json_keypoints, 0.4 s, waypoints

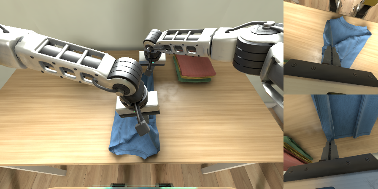R 596 -45 866, 33 0 -94, 0 100 -1, 3. L 296 -11 925, 0 -21 -98, 0 98 -21, 3. Base. Head 0 54. Camera 113 0 1325, 58 0 -81, 0 -100 0
{"right": {"points": [556.1, -44.2, 979.5, 596.1, -56.4, 866.5, 596.1, -33.1, 866.3]}, "left": {"points": [296.6, 14.3, 1042.7, 296.4, 0.7, 922.9, 296.4, -21.9, 927.7]}, "base": [0.0, 0.0, 0.000], "head": [-0.001, 0.950]}

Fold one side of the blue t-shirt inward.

{"right": {"points": [553.3, -22.2, 968.4, 595.5, -33.2, 856.1, 595.4, -12.3, 856.0]}, "left": {"points": [294.3, 68.4, 1018.4, 294.2, 46.5, 900.0, 294.3, 26.6, 905.5]}, "base": [-0.1, 0.0, 0.000]}
